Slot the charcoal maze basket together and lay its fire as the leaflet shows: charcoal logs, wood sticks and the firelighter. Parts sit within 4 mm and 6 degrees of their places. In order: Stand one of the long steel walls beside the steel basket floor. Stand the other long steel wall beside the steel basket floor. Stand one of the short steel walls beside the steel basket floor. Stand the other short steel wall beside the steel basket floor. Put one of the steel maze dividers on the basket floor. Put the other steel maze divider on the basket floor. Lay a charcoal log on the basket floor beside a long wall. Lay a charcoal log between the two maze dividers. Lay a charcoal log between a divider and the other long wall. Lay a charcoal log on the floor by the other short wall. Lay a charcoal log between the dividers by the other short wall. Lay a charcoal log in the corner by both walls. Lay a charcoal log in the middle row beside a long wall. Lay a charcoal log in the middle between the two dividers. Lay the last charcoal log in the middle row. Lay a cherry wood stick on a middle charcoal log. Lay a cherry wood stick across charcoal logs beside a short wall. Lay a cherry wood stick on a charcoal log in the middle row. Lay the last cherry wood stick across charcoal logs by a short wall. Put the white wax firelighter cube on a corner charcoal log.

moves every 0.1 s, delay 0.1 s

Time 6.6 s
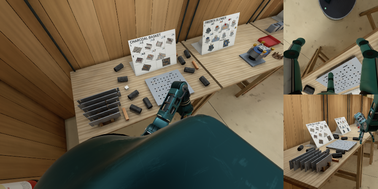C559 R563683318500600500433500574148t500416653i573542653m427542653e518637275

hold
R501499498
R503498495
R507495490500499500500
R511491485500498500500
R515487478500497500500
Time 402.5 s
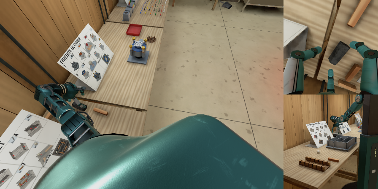C559 R402674344506599512460513410096t500463652i557533653m443533652e444616280

hold
hold
R500503500501500500500
R499505500
R498508499
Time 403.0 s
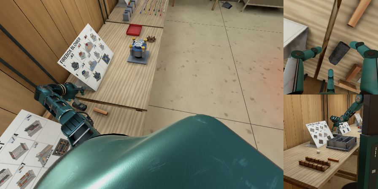C559 R402676344506599513460514410096t500463652i557533653m443533652e443616280

R497509499500499500500
R498512499
R499512500
R500510500
R500506500
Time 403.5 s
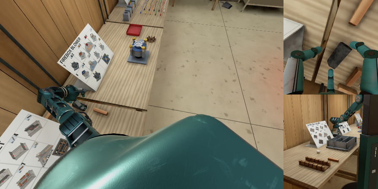C559 R401681344506599513460514409096t500463652i557533653m443533652e442615280

R500503500
hold
hold
Ri491495500m508495500
Ri490494500m510494500
Ri491495500
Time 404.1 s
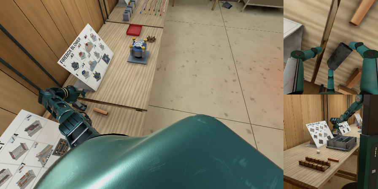C559 R401682344506599513460514409086t500463652i551529653m449529652e442615280

hold
Ri493496500m506496501
Ri490494499m509495501
Ri488493499m511494500
Ri487493499m513492500
Ri486492499m515492499
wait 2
R500499500
R500497500
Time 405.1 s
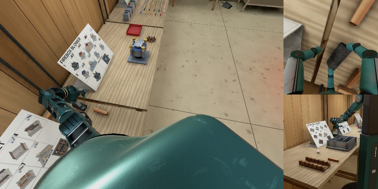C559 R401682344506599513460514409083t500463653i549528652m451528653e442615280

R500495500
R500493500
R501491500
R502489500
R502490500
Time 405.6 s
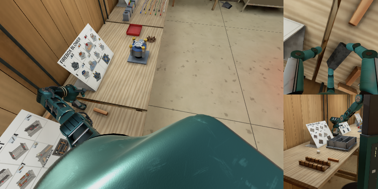C559 R402678344506599513460514409083t500463653i549528652m451528653e443616280

R502492499
hold
hold
hold
R500497500
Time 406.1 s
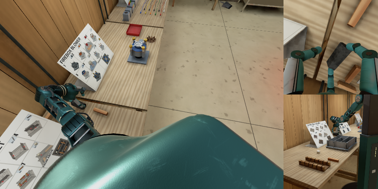C559 R402676343506599513460514409083t500463653i549528652m451528653e444617279

R500491500e500492500
R500483500e500483500
R500476500e500478500
R501473500e500479500
R501475500e500480500
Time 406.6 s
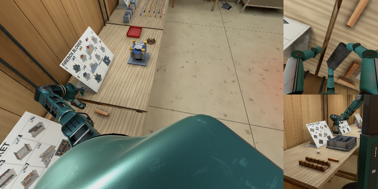C559 R402674344506599513460514409083t500463653i549528652m451528653e444617279

R500479500e500479500
R500480500e500479500
R500480500e500479500
R500481500e500479500
R500486499e499479500
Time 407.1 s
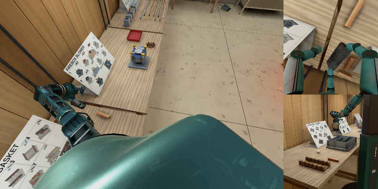C559 R402675344506599513460514409083t500463653i549528652m451528653e444617279

hold
R500498500
hold
hold
hold
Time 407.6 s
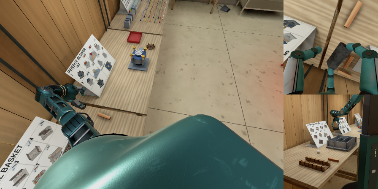C559 R402676344506599513460514409083t500463653i549528652m451528653e444617279

R502499497500499500500
R504499493500497500500
R508499486500495500500
R511499479500493500500
R515498471500490499500
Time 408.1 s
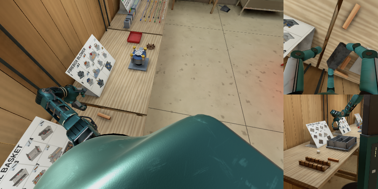C559 R405676338505599513466514407083t500463653i549528652m451528653e449625274

R519497466500487499500
R520498463499486499500
R520498462499485499500
R520498463499485499500
R520499463499485499500
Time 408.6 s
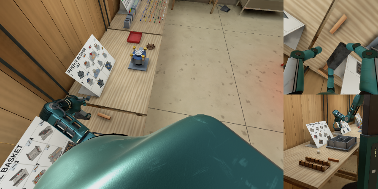C559 R415675319503599514491514401083t500463652i549528652m451528653e465639259

R520498463499486499500
R520498463499486499500
R517499464499485500500
R513499466499485500500
R508500470499485500500
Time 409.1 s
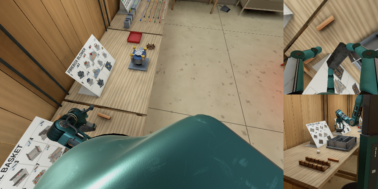C559 R424674300500599514518514403083t500463652i549528652m451528653e480646247

R504501473499484500500
R501502473499484500500
R500501474500484500500
R500501474500484500500
R500501475499484500500
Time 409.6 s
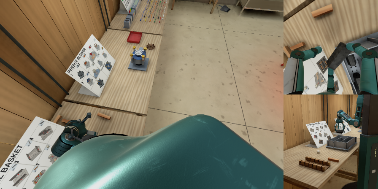C559 R425675286496599514545514412083t500463652i549528652m451528653e491648241

R499501475499484500500
R499501475499484501500
R499502474499484501500
R500502474499484500500
R500501474499484500500
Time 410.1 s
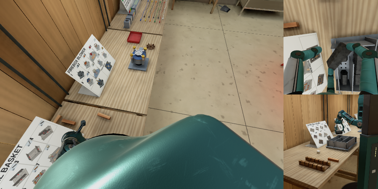C559 R424676273492599511569513429083t500463652i549528652m451528653e499648238

R499501474499484501500
R499501474499484500500
R499501475499484500500
R500501475499484500500
R500502475500484501500
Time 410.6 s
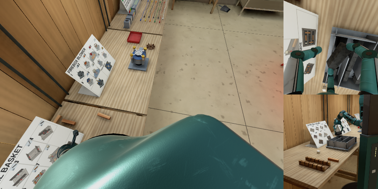C559 R423676259489599507587513452083t500463652i549528652m451528653e505647238

R499501474500484501500
R499502474499485500500
R498502476499487500500
R499503478499489500500
R499504481499492500500
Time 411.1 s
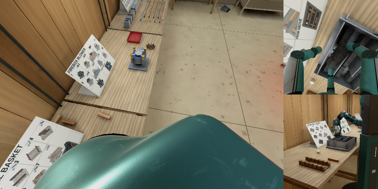C559 R423678246487599504596514475083t500463652i549528652m451528653e509647239

R499504486499495500500
R499503491
R499502495
R500501498500500500500
hold
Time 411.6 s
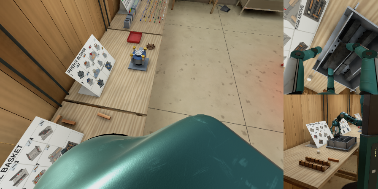C559 R422679242487599503597514479083t500463652i549528652m451528653e509647240

hold
hold
R499501500
R498504499499500500500
R498509498
R499512499
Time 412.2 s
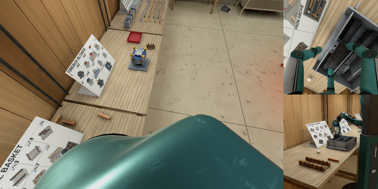C559 R422680241487599502597514479083t500463652i549528652m451528653e509647240

R500514499
R500513499
R500510499
R500507500
hold
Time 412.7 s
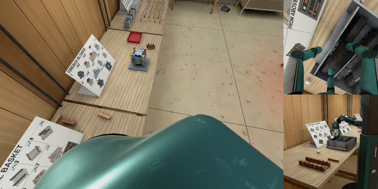C559 R421687241487599502597514479083t500463652i549528652m451528653e511646240

hold
hold
R500501500
R499502500
R499504500499501500500
R499506500
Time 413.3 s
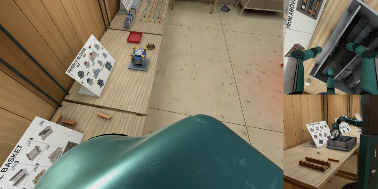C559 R421688241487599502597514479083t500463652i549528652m451528653e511646240

R500508500
R501508500
R501509500
R501509500
R500507500
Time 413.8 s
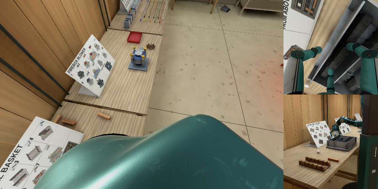C559 R421693241487599502597513478083t500463652i549528652m451528653e511646240

R500505500
hold
hold
hold
Ri510506500m489506500
